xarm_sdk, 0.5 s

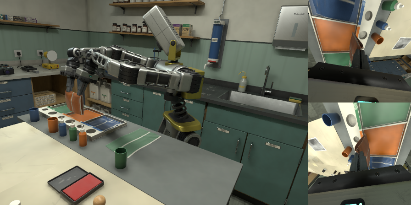R 602 -115 165, 17 34 -93, -76 -55 -34, 3. L 547 -40 167, 38 5 -92, 76 55 34, 2. Base. Camera 531 1008 466, -34 -89 -31, -94 34 7
right.set_servo_cartesian([602.4, -115.5, 165.1, -159.8, 9.2, -50.7])
right.set_gripper_position(21)
left.set_servo_cartesian([546.8, -39.5, 167.0, 159.6, 9.7, 122.6])
left.set_gripper_position(18)
base.move(0.0, 0.0, 0.0)

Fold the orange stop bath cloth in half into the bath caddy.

right.set_servo_cartesian([605.3, -108.4, 140.7, -157.2, 9.0, -50.2])
right.set_gripper_position(0)
left.set_servo_cartesian([549.5, -30.5, 140.8, 157.4, 9.1, 122.1])
left.set_gripper_position(0)
